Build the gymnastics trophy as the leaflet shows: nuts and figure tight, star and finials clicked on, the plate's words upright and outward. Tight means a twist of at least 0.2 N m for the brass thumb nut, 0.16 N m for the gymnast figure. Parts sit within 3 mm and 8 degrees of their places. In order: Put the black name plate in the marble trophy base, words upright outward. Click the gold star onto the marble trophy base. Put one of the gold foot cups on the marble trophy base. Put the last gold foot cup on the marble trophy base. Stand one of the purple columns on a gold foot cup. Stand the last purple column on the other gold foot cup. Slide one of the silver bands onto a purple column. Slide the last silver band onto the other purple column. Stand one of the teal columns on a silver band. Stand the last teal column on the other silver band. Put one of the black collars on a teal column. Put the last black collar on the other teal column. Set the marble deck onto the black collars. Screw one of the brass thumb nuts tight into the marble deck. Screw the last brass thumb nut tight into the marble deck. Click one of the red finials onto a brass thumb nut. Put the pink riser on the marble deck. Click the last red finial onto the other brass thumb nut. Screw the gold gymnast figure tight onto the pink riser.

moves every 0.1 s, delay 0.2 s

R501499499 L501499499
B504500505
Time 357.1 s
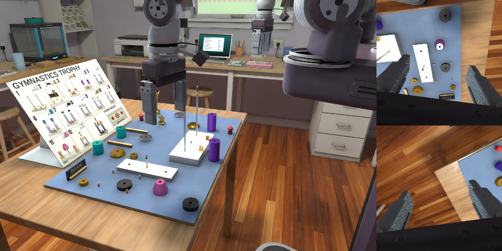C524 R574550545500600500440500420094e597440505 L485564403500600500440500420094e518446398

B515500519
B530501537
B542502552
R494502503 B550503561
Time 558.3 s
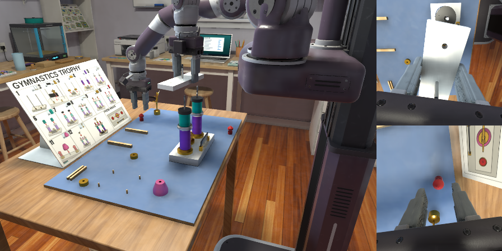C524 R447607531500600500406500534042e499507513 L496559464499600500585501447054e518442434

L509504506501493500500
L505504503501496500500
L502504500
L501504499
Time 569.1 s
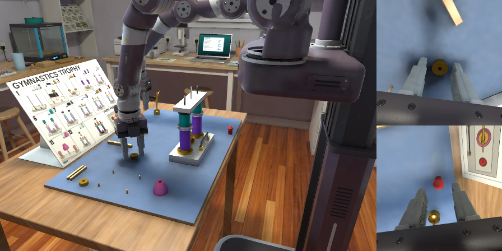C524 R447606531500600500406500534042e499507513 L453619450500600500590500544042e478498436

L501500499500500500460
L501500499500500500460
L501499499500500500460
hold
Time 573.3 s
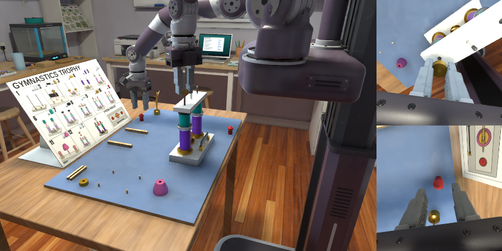C524 R447606531500600500406500534042e499507513 L495564450500600500590500544023e514443429

hold
L501500499
L501501500
L501502500
L501503500
L501503499
L501503499
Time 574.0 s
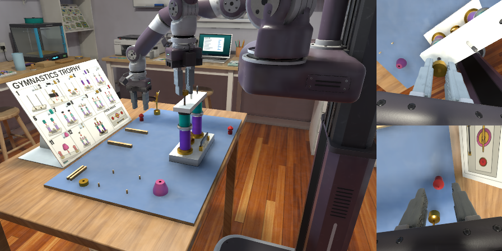C524 R447606531500600500406500534042e499507513 L495565450500600500590500544023e513443430

L501502499
L501502499
hold
hold
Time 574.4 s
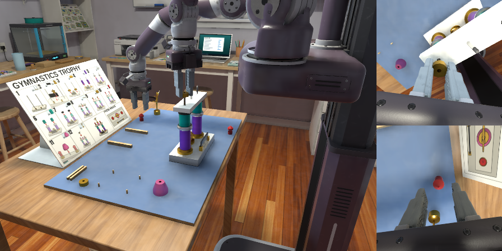C524 R447606531500600500406500534042e499507513 L495566450500600500590500544023e513444431

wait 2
L501500500
L501501500
L501502499
hold
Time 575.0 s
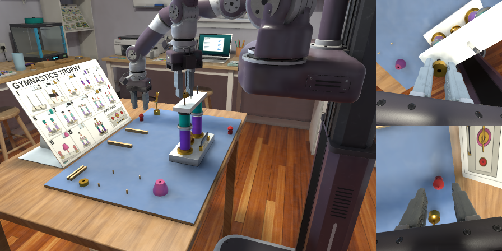C524 R447606531500600500406500534042e499507513 L495567450500600500590500544023e513445431

L501500499
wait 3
L501500499
L501501499
L501502499
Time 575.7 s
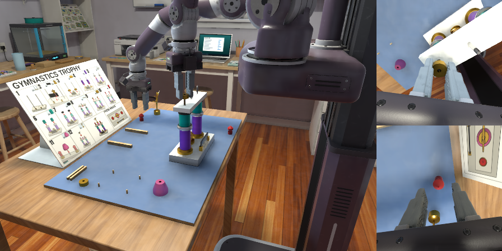C524 R447606531500600500406500534042e499507513 L495568450500600500590500544023e512445431

L501502500
hold
hold
hold
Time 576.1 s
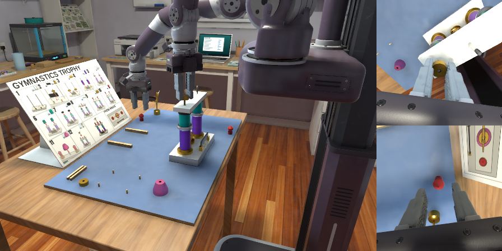C524 R447606531500600500406500534042e499507513 L495569450500600500590500544023e512446432

L501500499
L500501499
L500502499
L501502499
L501501499
L501500499
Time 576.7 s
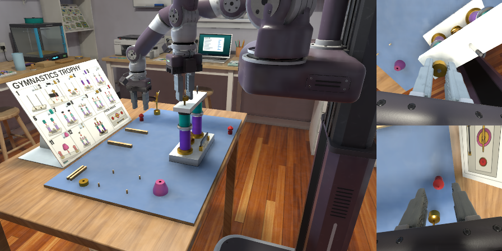C524 R447606531500600500406500534042e499507513 L495569450500600500590500544023e511446432

L501500499
hold
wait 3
L501501500
L501502500
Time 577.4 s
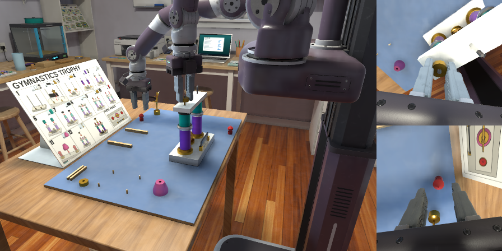C524 R447606531500600500406500534042e499507513 L495570450500600500590500544023e511447433

L500502499
L500502499
hold
hold
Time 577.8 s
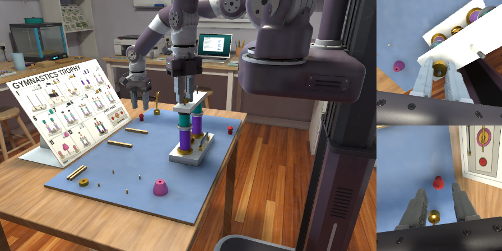C524 R447606531500600500406500534042e499507513 L495571450500600500590500544023e511448433

hold
L501500499
hold
L501501499
L501502499
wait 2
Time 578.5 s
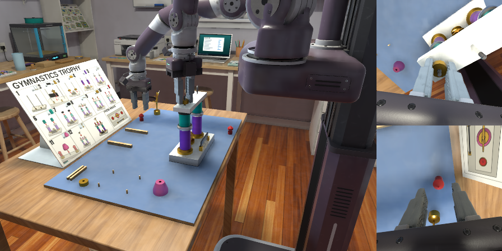C524 R447606531500600500406500534042e499507513 L495572450500600500590500544023e510448433

hold
L501501500500510500500
L501501500500522500500
L501501499500536500500
L501501499500546500500
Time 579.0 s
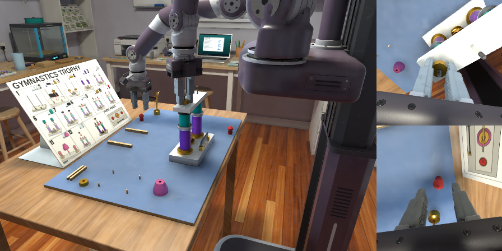C524 R447606531500600500406500534042e499507513 L495572450500600500592500539023e510448434

L501501499500551500500
L501501500500552500500
L501501500500551500500
L501501500500551500500
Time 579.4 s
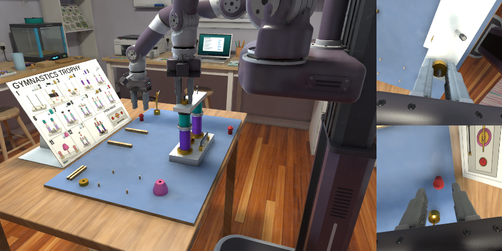C524 R447606531500600500406500534042e499507513 L495572450500600500598500480023e510448434

L501501500500552500500
L501501500500552500500
L501501500500552500500
L501501500500552500500
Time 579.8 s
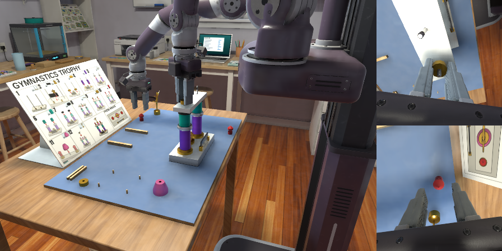C524 R447606531500600500406500534042e499507513 L495572450500600500558500419023e510448434

L501501500500552500500
L501501500500550500500
L501501500500541500500
L501502500500530500500
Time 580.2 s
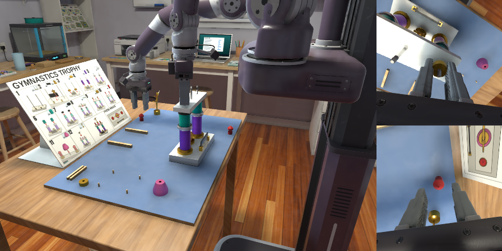C524 R447606531500600500406500534042e499507513 L495572450500600500497500400023e510448434

L501502500500517500500
hold
hold
hold
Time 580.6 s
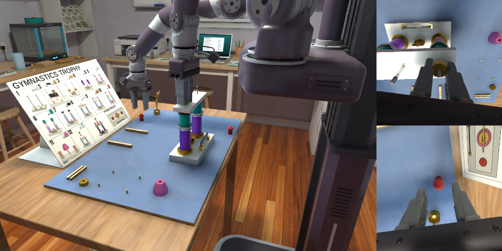C524 R447606531500600500406500534042e499507513 L495572450500600500445500416023e510448434

L501501500500511500500
L500501500500524500500
L500501500500538500500
L500501500500548500500
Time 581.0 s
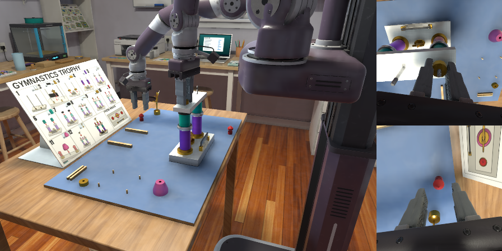C524 R447606531500600500406500534042e499507513 L495572450500600500440500420023e510448434

L500501500500553500500
L500501500500554500500
L500501500500555500500
L501501500500555500500
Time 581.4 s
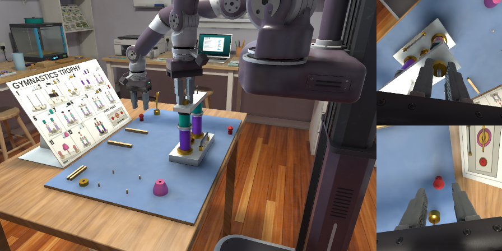C524 R447606531500600500406500534042e499507513 L495572450500600500404500471023e510448434

L501501500500554500500
L501501500500554500500
L501501500500554500500
L501501500500555500500
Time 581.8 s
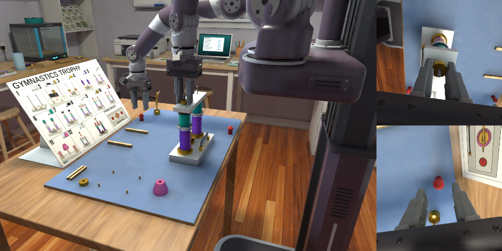C524 R447606531500600500406500534042e499507513 L495572450500600500412500548023e510448434

L501500500500555500500
L501500500500554500500
L501500500500554500500
L501500500500552500500
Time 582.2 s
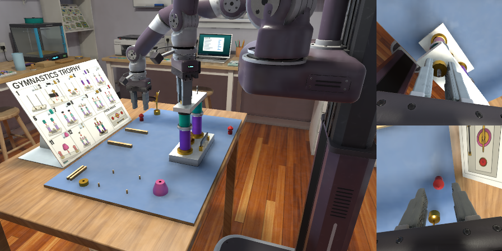C524 R447606531500600500406500534042e499507513 L495572450500600500463500593023e510448434

L501500500500543500500
L501500500500531500500
L501500500500517500500
hold
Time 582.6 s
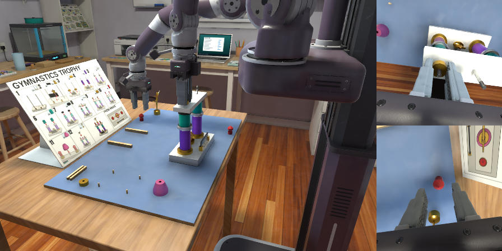C524 R447606531500600500406500534042e499507513 L495572450500600500542500591023e510448434

L501500499500501500500
hold
hold
L501500499500500500514
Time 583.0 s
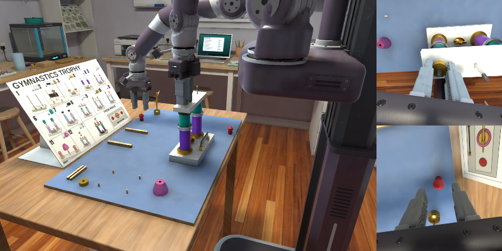C524 R447606531500600500406500534042e499507513 L495572450500600500556500583023e510448434

L501500499500500500512
L501500500
hold
L501499499500498500500
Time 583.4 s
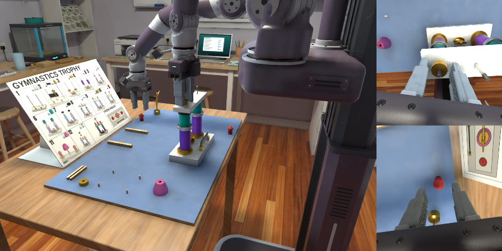C524 R447606531500600500406500534042e499507513 L495572450500600500556500583035e510448434

L501499499500489500500
L501499499500478500500
L501499499500464500500
L501499499500454500500
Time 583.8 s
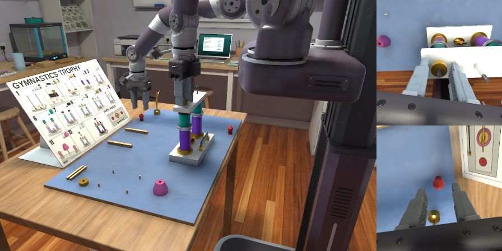C524 R447606531500600500406500534042e499507513 L495572450500600500551500586035e510448434

L501500499500449501500
L501500500500447501500
L501499500500447500500
L500499500500448500500
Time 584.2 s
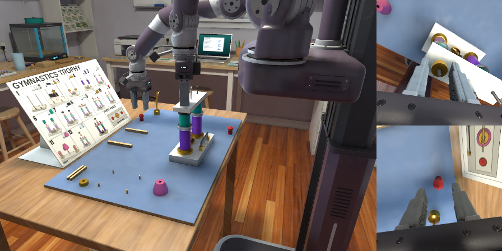C524 R447606531500600500406500534042e499507513 L495572450500600500501500600035e510448434

L500499499500448500500
L501500499500448500500
L501500500500447500500
L501500500500447500500
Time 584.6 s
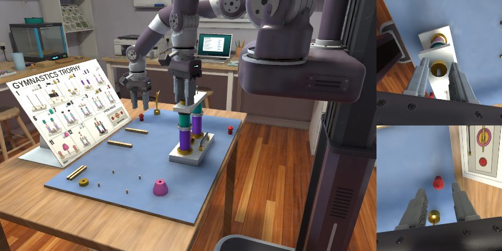C524 R447606531500600500406500534042e499507513 L495572450500600500424500565035e510449434

L501499499500448500500
L501499499501448500500
L501499499501448500500
L501499499500448500500
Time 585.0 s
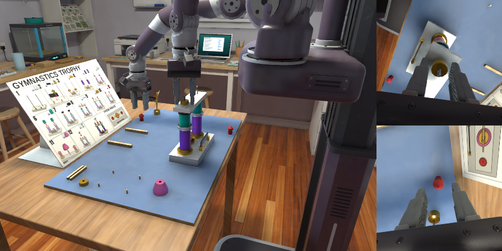C524 R447606531500600500406500534042e499507513 L495573450500600500400500504035e510449434

L501499499500447500500
L501500499500447500500
L501500500500448500500
L501499500500448500500
